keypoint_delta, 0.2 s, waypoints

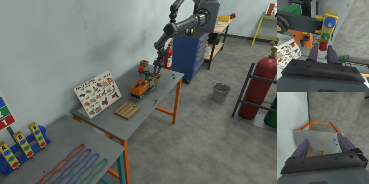R 399 655 2213, 0 100 0, 95 0 -31, 94. L 163 843 1534, -26 90 -35, 83 2 -55, 31. Base. Camera 1079, -1 57 82, 100 1 0

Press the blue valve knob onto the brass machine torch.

R500500500 L499488500 B500500500
